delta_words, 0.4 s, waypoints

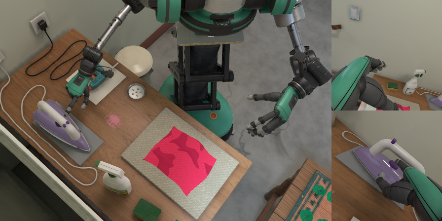R -309 1191 619, -12 98 -18, -54 -22 -82, 5, tips 50 73 99, 27 145 95, 6 40 64, -9 38 58, -21 38 54. L 295 825 408, -80 59 3, 17 18 97, 96, tips 15 12 123, 21 -106 124, 4 -106 125, -13 -107 122, -28 -104 102. Camera 1260, 4 90 44, 100 -5 0

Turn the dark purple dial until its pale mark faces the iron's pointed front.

R left 18 down 14 near 34 tipaway 0 open 1t500500499i500499501m500500500r500500500l500499501 L right 0 tipaway 0
